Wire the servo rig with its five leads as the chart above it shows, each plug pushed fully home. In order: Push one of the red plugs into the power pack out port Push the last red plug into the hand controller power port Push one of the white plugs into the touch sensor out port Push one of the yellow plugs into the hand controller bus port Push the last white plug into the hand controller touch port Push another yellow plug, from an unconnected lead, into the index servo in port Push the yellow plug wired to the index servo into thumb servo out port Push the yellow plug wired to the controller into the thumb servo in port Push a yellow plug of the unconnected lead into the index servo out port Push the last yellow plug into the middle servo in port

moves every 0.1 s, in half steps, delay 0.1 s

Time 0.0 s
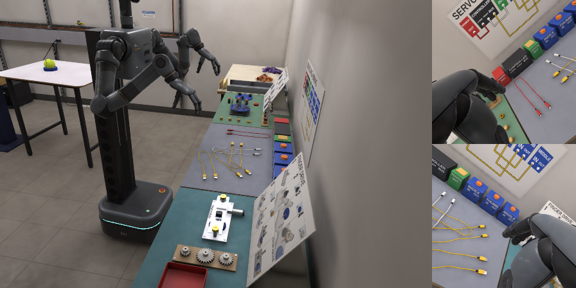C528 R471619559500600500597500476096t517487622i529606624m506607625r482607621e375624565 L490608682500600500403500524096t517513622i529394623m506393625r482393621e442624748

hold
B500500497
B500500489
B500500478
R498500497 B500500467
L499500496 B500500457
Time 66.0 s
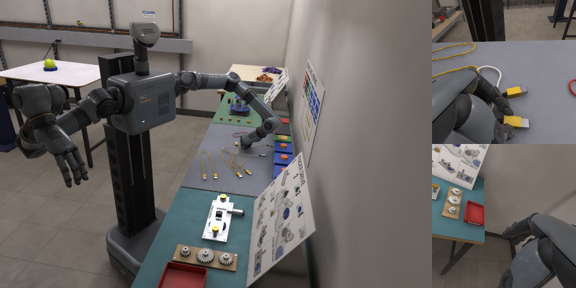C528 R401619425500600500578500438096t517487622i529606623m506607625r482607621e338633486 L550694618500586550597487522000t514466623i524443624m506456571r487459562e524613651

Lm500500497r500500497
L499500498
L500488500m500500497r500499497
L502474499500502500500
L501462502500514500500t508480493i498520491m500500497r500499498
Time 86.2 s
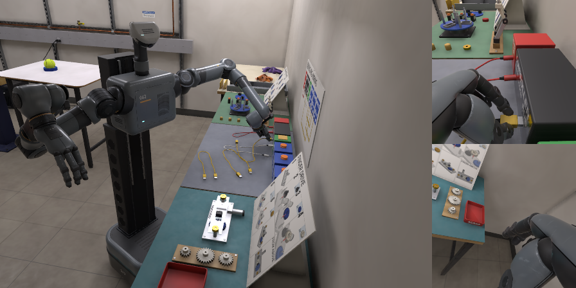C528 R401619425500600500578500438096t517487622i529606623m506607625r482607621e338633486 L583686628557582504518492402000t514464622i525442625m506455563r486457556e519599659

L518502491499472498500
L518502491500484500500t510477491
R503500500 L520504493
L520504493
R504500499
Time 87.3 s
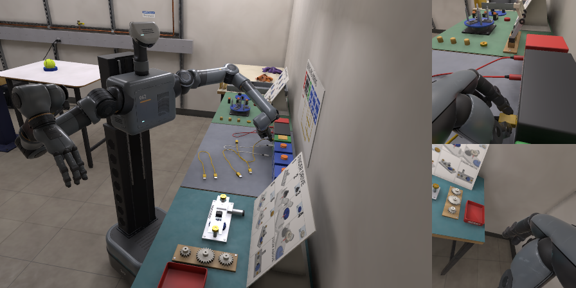C528 R400619425500600500578500438096t517487622i529606623m506607625r482607621e338633486 L584686627556582512532492406000t513462621i525440625m506455563r486457556e522603655

R504500499 L488504501t500501500
L487502500500500500500t500502500i500499500
L486498501t500502500i500499500
R500500500 L485492504t500506500i500496499m500500502r500501502
L482480506t502508501i501495499m500501506r500501505
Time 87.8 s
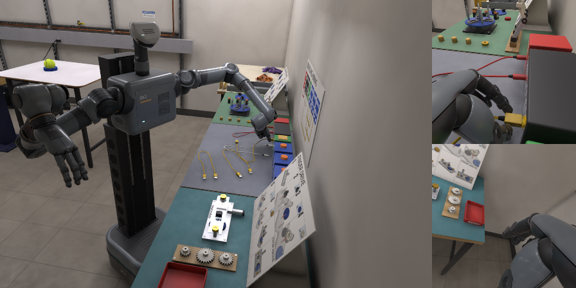C528 R401619425500600500578500438096t517487622i529606623m506607625r482607621e337633486 L582686627556582512532492405003t513465622i525436626m506455563r486457556e521601656

L478468507t503507502i501496499m500502507r500503506
L469462506t503505502i500499500m500501507r500502506
L458460504i500501500m500500506r500501505
R497500500 L446456505r500500504
L440454507
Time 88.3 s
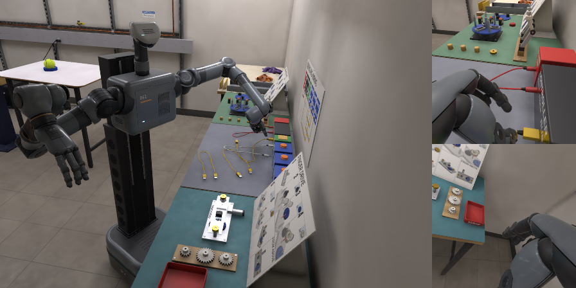C528 R401619425500600500578500438096t517487622i529606623m506607625r482607621e337633486 L573677628556582512532492406013t516474624i525433625m506457573r487460565e517595661

L440456510m500500501
L446458511
L456466508
L468476507
L484488505
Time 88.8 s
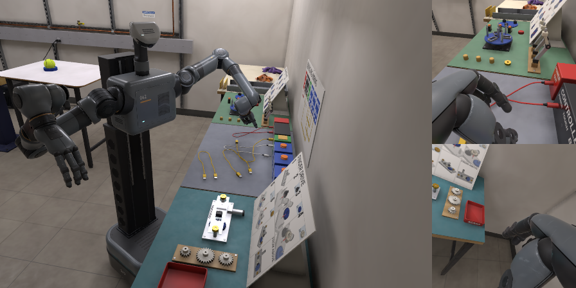C528 R401619425500600500578500438096t517487622i529606623m506607625r482607621e338633486 L559666631557582511532491405013t516474624i525433625m506457574r487460566e508585667

L497496502
L500500500
hold
hold
Lt500504501i500495502
Lt500516502i502482503
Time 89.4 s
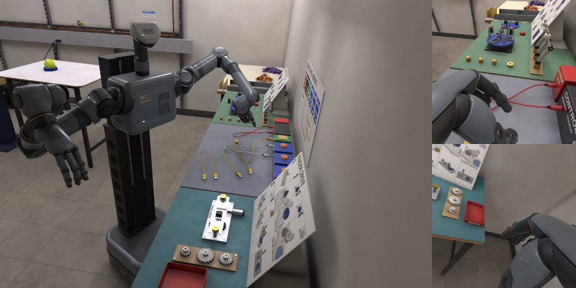C528 R401619425500600500578500438096t517487622i529606623m506607625r482607621e338633486 L557665631556582512532492406013t516474624i525433625m506457574r487460566e506583668

Lt500529500i502473501
Lt501533497i503471497
Lt501525496i502479496
Li501488497
hold
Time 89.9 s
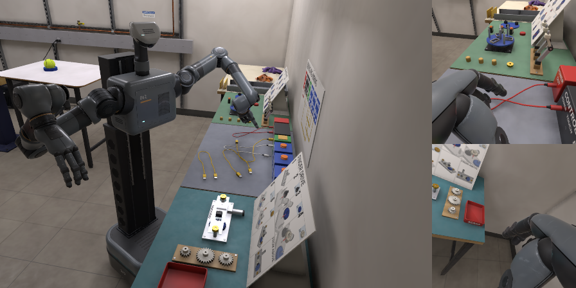C528 R401619425500600500578500438096t517487622i529606623m506607625r482607621e338633486 L557665631556582512532492406067t517510623i529397624m506457574r487460566e506583668

hold
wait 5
L506502478t500488502i500505501
L512506456t500483500i499511501
L515516441498504504500t500483497i499511501
L515526434497506510500t500487491i499512497
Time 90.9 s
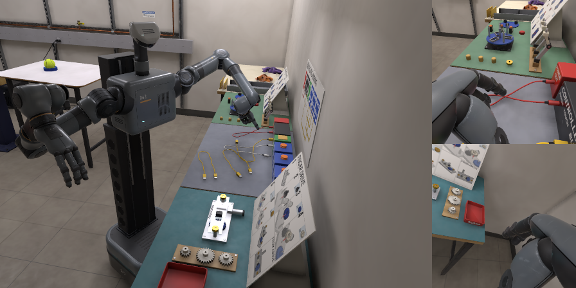C528 R401619425500600500578500438096t517487622i529606623m506607625r482607621e338633486 L558666627556582512532492406058t517503623i528401625m506457574r487460566e510586665

L514534429495510514500t500488486i499512491e546540458
L516538425495512516500t500489488i499513486
L517540427493514518500t500490492i499511487
L517546432493512518500t500490497i499510492
L515550444495510514500t500489499i499510497
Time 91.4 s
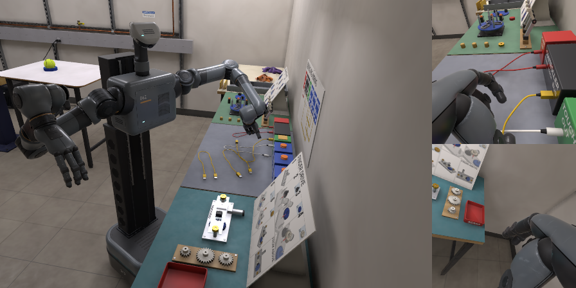C528 R401619425500600500578500438096t517487622i529606623m506607625r482607621e338633485 L563676605544590503523491403025t517481608i527423610m506457575r487460566e524600652

L513550455497508510500i499511499
L507546470498506507500t500501500i500501500
L504540482t501497499i500504498m500500498r500499498
L502522493t500503500i500503500m500500501r500500501
Lt500499500m500500501r500500501
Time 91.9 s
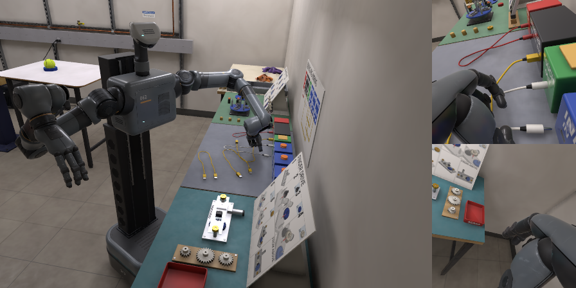C528 R401619425500600500578500438096t517487622i529606623m506607625r482607621e338633486 L565689595537593499519491402012t518473607i526433608m506457574r487460565e528608644

Li500500501
L498500501t500493498i499505498m500500498r500500498
L500502500t500499500i500501500m500499500r500499500
L510506500500502500500t500498500i500503500r500500499
L520512497500504500500t501495499i500506498m500500498r500500498
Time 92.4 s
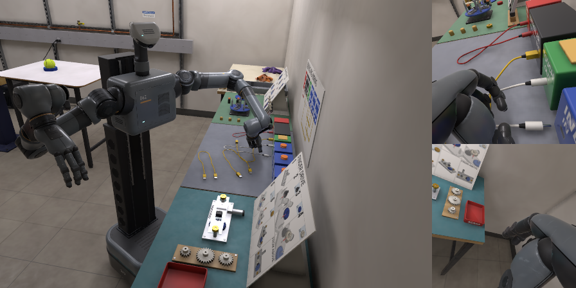C528 R401619425500600500578500438096t517487622i529606623m506607625r482607621e338633485 L565689595537593499519491402007t518470606i525438607m506456574r487460566e528608645

L526518495500506500500t500500501i500498501m500500501r500500501
L526522495500506500500i500497501
L523524498500504500500r500500502
L519522498500504500500
L513520500
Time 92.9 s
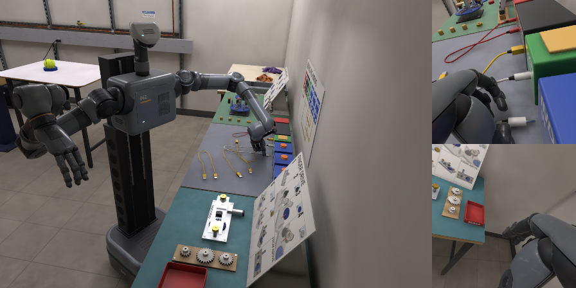C528 R401619425500600500578500438096t517487622i529606623m506607625r482607621e338633485 L572695594537593497514491401008t518471608i525437609m506456575r487460567e529611641

L507520500
L504516499
L503512500
hold
hold
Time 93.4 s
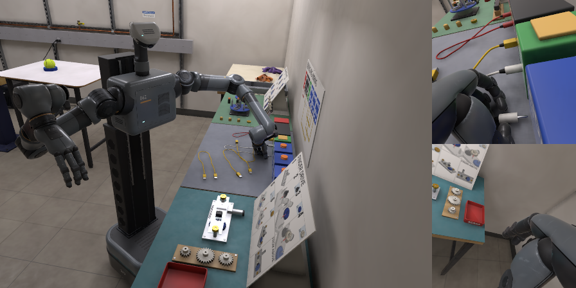C528 R401619425500600500578500438096t517487622i529606623m506607625r482607621e338633485 L574698594537593497514491401008t518471607i525436608m506456575r487460567e529613640

Lt499501501
Li500499501
Lt499497501i500502501
Lt500496501i500504501
hold
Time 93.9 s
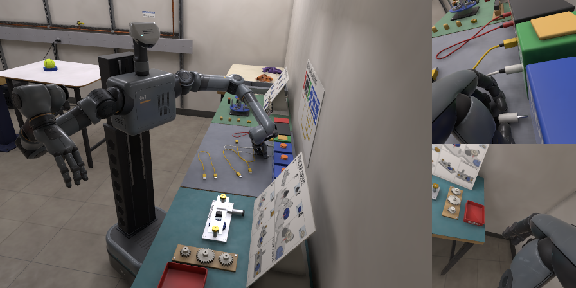C528 R401619425500600500578500438096t517487622i529606623m506607625r482607621e338633486 L574698594537593497514491401008t518471607i525437609m506456575r487460567e529613640

Lt500497500i500505500
Li499505500
Lt499503500i500503500
L500504500t500496498i500505497m500500498r500500499
L497492502t501489495i499511493m500500497r500500497
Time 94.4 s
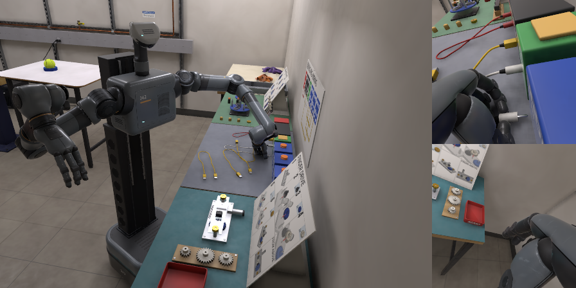C528 R401619425500600500578500438096t517487622i529606623m506607625r482607621e338633486 L574698594537593497514491401002t518468607i525443609m506456575r487460567e529613640

L491474504t502483493i499515491
L485452514t502486494i499512493m500500497r500500497
L478440527t502491496i499508496m500500497r500500497
L479438551500498500500t502494497i499506497m500500497r500500497
L480444576t503492497i500507496m500500497r500500497
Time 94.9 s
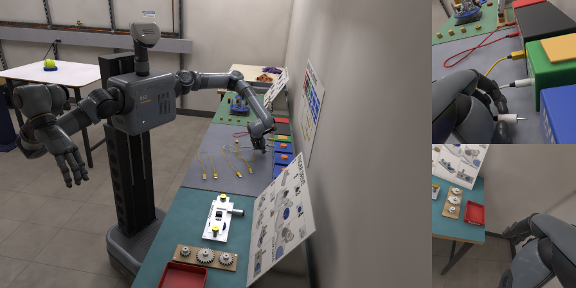C528 R401619425500600500578500438096t517487622i529606623m506607625r482607621e338633485 L571689598537593497513491401000t516466607i525445608m506456571r487460563e527607646

L486460594500496500500t503490496i499509495m500500497r500500497
L490476600t503488495i499510494m500500497
L495494606500496500500t503489495m500500497r500499497
L500508603500496500500t502494497i499506497m500500497
L510522596501496502500m500500497
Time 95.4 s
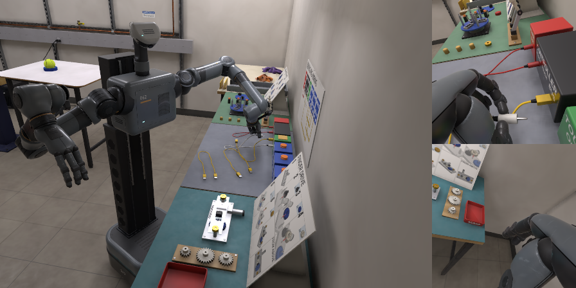C528 R401619425500600500578500438096t517487622i529606623m506607625r482607621e338633485 L567681625538592498517491402000t516466607i525445608m506456566r487459558e512590665

L518532584501496502500t503493497m500499498r500499499
L527536562
L532532536t502491496i499508495r500499499
L532522513t502489495i499510494
L532510499t503488494i499511493
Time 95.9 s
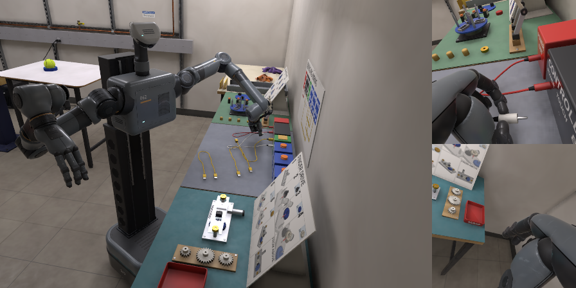C528 R401619425500600500578500438096t517487622i529606623m506607625r482607621e338633485 L573688642537593499519491402000t516466607i525444608m506455563r486458556e510590666

L525502493t503489495i499510494
L516500495t503494498i500506497m500500499
L509500498
hold
Lt502493497
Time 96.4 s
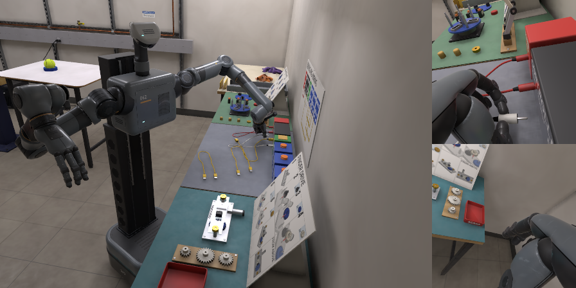C528 R401619425500600500578500438096t517487622i529606623m506607625r482607621e338633486 L578690641537593499519491402000t516466607i525444608m506455563r486457556e513593664

hold
hold
L504500502
L511502504500500503500
L514502502
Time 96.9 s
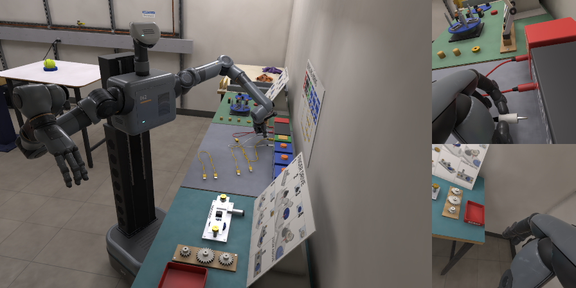C528 R401619425500600500578500438096t517487622i529606623m506607625r482607621e338633486 L579690641537593499519491402000t516466607i525444609m506455562r486457556e513593664

L514500499
hold
hold
hold
hold
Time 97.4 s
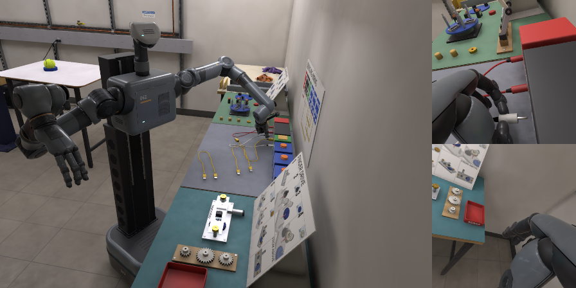C528 R401619425500600500578500438096t517487622i529606623m506607625r482607621e338633485 L581690642536593499519491402000t516466607i525444609m506455562r486457556e514595663

L504498499
L507498500
L506498498
L506498498
L506498498
L506500498
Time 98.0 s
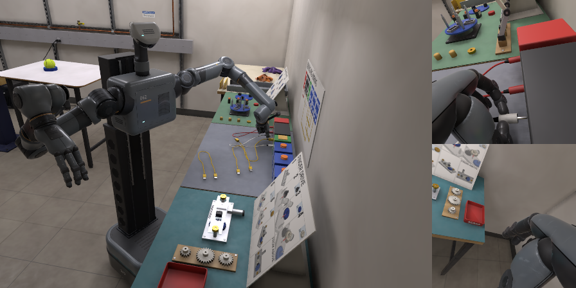C528 R401619425500600500578500438096t517487622i529606623m506607625r482607621e338633485 L583690641536593499519491402000t516466607i525444609m506455562r486457556e515595663

L507500500
L507500500
hold
Lt502492496i499508495m500500501
Lt502490495i499509494
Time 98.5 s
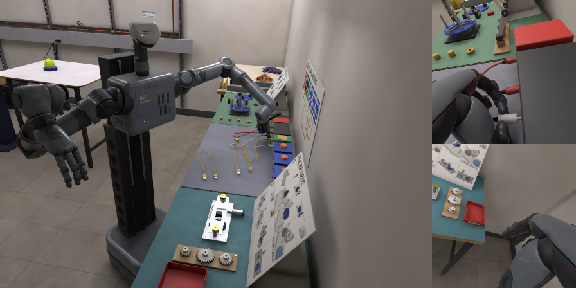C528 R401619425500600500578500438096t517487622i529606623m506607625r482607621e338633485 L584690641536593499519491402000t516466607i525444609m506455562r486457556e515596663

Lt503489495i499511493
Lt503487494i499512492
L504498499t504485493i499514491
L508498497500496500500
L514500495500494500500t505484492i499515490
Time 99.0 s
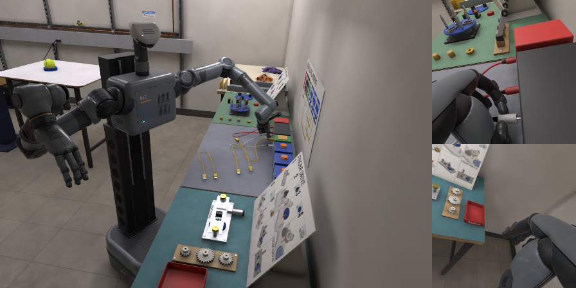C528 R401619425500600500578500438096t517487622i529606623m506607625r482607621e338633485 L584690641536593499519491402000t515466607i525445608m506455563r486457556e515596662

L518500494500492500500
L518500494500492500500
L518498494499494498500
L521498494
L522500493
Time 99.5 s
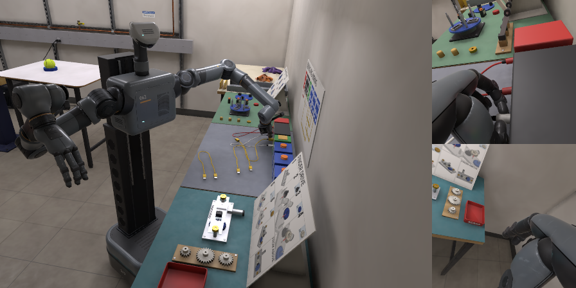C528 R401619425500600500578500438096t517487622i529606623m506607625r482607621e338633485 L586690641536593501525491404000t513464606i525444609m506455563r486457556e517598661

R502500499 L521500494
hold
L516498495
hold
hold
L503498498t504493497i499508495
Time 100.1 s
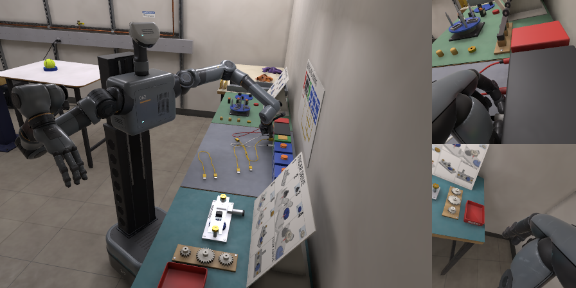C528 R400619425500600500578500438096t517487622i529606623m506607625r482607621e338633485 L587690640536593501526491404000t512463606i525444609m506455563r486457556e518599660

L493498498t501500500i500501500
L492500499t500501500i500499500
R502500499 L490500503t499502500i500499500
L487498502t499502499i500499499
R500500500 L484494502501500502500t499503500i500498499
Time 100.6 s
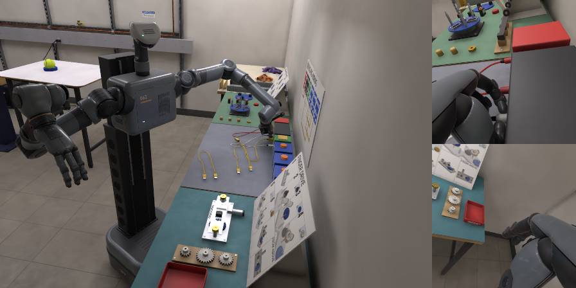C528 R401619425500600500578500438096t517487622i529606623m506607625r482607621e337633486 L587689640537593501525491404000t512465606i525442609m506455563r486457556e517598661

R503500500 L481484504t502508502i501493500m500501504r500501504
L476472505t504509503i501494500m500502507r500501505
L468464504t504504501m500502507r500501505
L459460506t503500500i500499500m500500506r500501506
R497500500 L450454510m500499505r500501505
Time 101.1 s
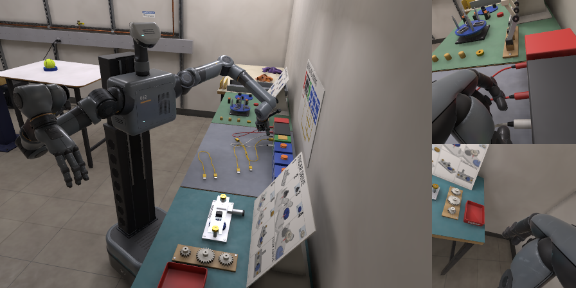C528 R401619425500600500578500438096t517487622i529606623m506607625r482607621e338633485 L580684641537593501525491404010t515473608i526436609m506457570r487458561e513592664

L444450509r500501504
L444452509t501500500m500500502
R498500501 L446458508r500500501
L455468507r500500501
L467476503
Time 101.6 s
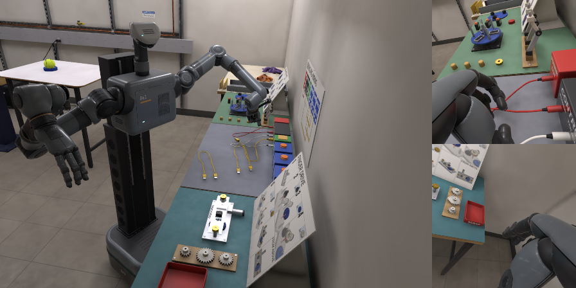C528 R401619425500600500578500438096t517487622i529606623m506607625r482607621e338633485 L566671644537593501525491404009t517471607i526436609m506456575r487460566e502580669

L484488502
hold
L500502500
L500500500
hold
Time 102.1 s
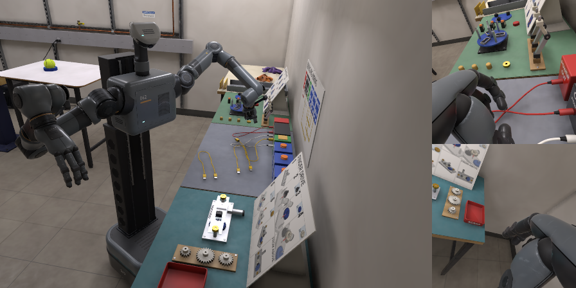C528 R401619425500600500578500438096t517487622i529606623m506607625r482607621e338633486 L561668644536593501526491404009t517472607i526436609m506456575r487460567e498577670

Lt500503504i500496506
Lt499513512i501484514
Lt499527515i502469515
Lt500532511i503468509
Lt501526504i502476501
Lt501515499
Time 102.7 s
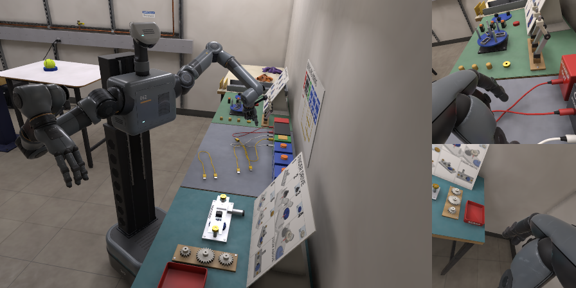C528 R401619425500600500578500438096t517487622i529606623m506607625r482607621e338633486 L561668644536593501526491404049t516496623i528405625m506456575r487460567e498577670

Lt500508498
Lt500504499
hold
hold
L499500496i500501500
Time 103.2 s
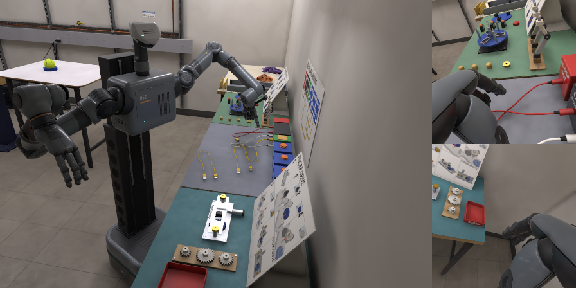C528 R401619425500600500578500438096t517487622i529606623m506607625r482607621e338633486 L561668644536593501526491404070t517513622i529396624m506456575r487460567e498577670

L496494478t500494502i499506501
L492488453500502500500t500489502i499511501
L488492431499516498500t500488501i499509499
L484500416500530497500t500488500
L484504416499542496500t500490500i500505499
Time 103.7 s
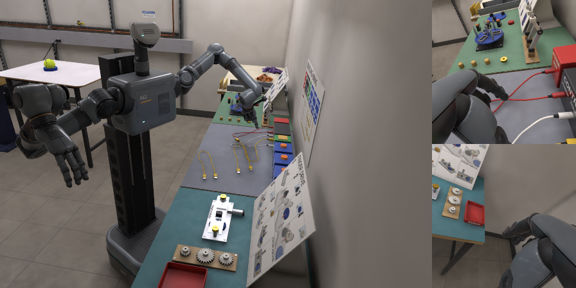C528 R401619425500600500578500438096t517487622i529606623m506607625r482607621e338633485 L559667630537593497514491401050t517500624i527410625m506456575r487460567e502580669

L485506421498552494500t500489500i499509500
L487508427498556494500t500488500i499512500
L491508432498556494500t500490500i499511500
L493512438496554495500t500491500i499512500
L494514439496554495500t500493500i499512500
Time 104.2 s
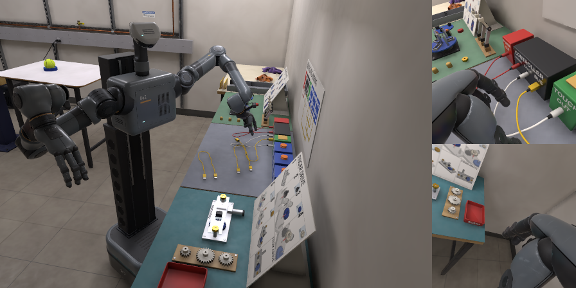C528 R401619425500600500578500438096t517487622i529606623m506607625r482607621e338633486 L556669611536591479469490406029t517485624i526423625m506456575r487460567e504581668

L493514438495556496500t500493500i500506500
L493512438495556496500t500491500i500505500
L494512439495554496500t500496499i499508498r500500499
L495514436495554496500t500499500i500502500r500500501
L495520431493556498500t500499500i500502500r500500501
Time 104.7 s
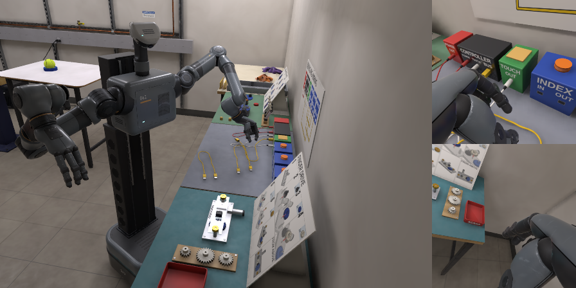C528 R401619425500600500578500438096t517487622i529606623m506607625r482607621e338633485 L554673593523589460425489434012t517475623i525436624m506456575r487460566e504582668

L494524426494554499500t500490498i499508498m500500498r500500499
L493530425494546499500t500498500i500499500m500500501r500500499
L493536428494534499500m500500501e540540477
L496542445497520500500t500503501m500500501r500500501
L498538464
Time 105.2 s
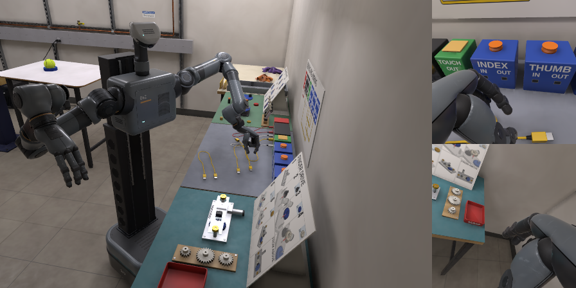C528 R401619425500600500578500438096t517487622i529606623m506607625r482607621e338633486 L552680573504586450405488471010t517473623i525436625m506456575r487460566e511589665

L496526485i500499500
L498508497
hold
hold
L500508490500498500500
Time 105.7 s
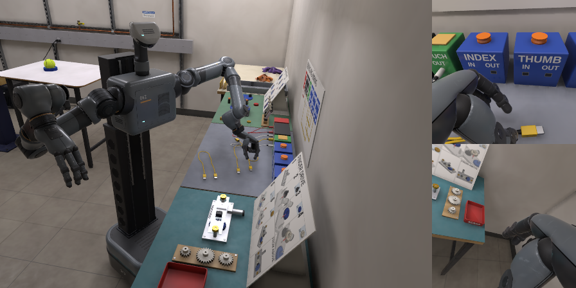C528 R401619425500600500578500438096t517487622i529606623m506607625r482607621e338633486 L551685570504586450405488472011t517473624i525434625m506456575r487460567e516594661

L500516483500496500500
L497520480500494500500
L497522480500492500500
L497522482
L498522487500496500500
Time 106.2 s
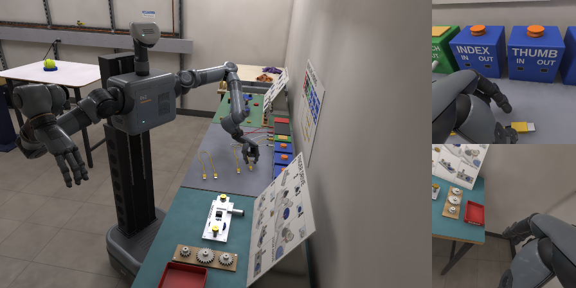C528 R401619425500600500578500438096t517487622i529606623m506607625r482607621e338633486 L551690565506586450406488468011t517473624i525434625m506456575r487460567e520600658

L498520491
L499518496
L499514498
L497510500
hold
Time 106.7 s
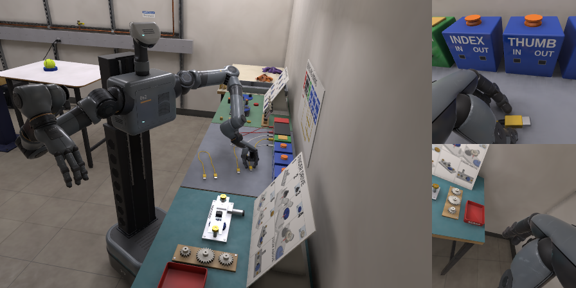C528 R401619425500600500578500438096t517487622i529606623m506607625r482607621e338633486 L551694564507586450407488466011t517473624i525434625m506456575r487460567e522605655

hold
Lt500495500i500504500
hold
Lt500495500i500504500
Lt500495500i500504500
Lt500495500i500504500
